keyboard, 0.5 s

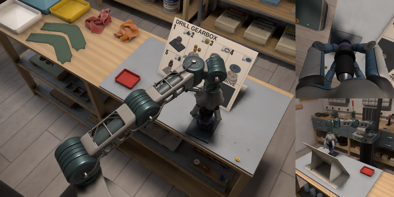R 189 932 611, 0 100 0, 88 0 48, 60, tips 0 -38 158, 39 0 157, 0 41 158, -39 0 157. Camera 1063, -5 80 60, 100 6 0

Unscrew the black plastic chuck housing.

> e5 x21 thumb 0 15 -6 index -21 0 -9 middle 0 -24 -9 ring 22 0 -10
